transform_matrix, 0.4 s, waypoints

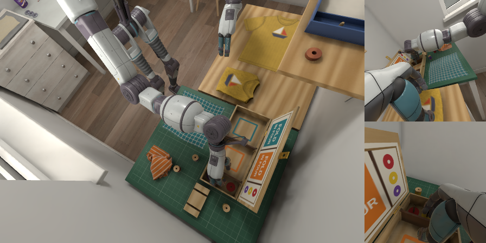R 895 -376 849, 35 5 -94, 16 -99 1, 37, tips 22 29 153, 30 87 154, 5 87 154. L 564 82 1003, 4 -8 -100, -50 86 -9, 56, tips 21 -20 153, 30 -96 155, 6 -96 154. Base. Camera 878 -437 1666, -34 16 -93, 76 62 -17
right matrix: 0.923 0.160 0.351 0.895 0.152 -0.987 0.049 -0.376 0.354 0.008 -0.935 0.849; gripper: 0.037; thumb: 0.022 0.029 0.153; index: 0.030 0.087 0.154; middle: 0.005 0.087 0.154
left matrix: -0.866 -0.499 0.043 0.564 -0.501 0.862 -0.076 0.082 0.001 -0.087 -0.996 1.003; gripper: 0.056; thumb: 0.021 -0.020 0.153; index: 0.030 -0.096 0.155; middle: 0.006 -0.096 0.154
base: 0.000 0.000 0.000

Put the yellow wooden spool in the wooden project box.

right matrix: 0.930 0.234 0.282 0.904 0.225 -0.972 0.063 -0.390 0.289 0.005 -0.957 0.910; middle: 0.005 0.086 0.154
left index: 0.030 -0.095 0.155; middle: 0.006 -0.096 0.155
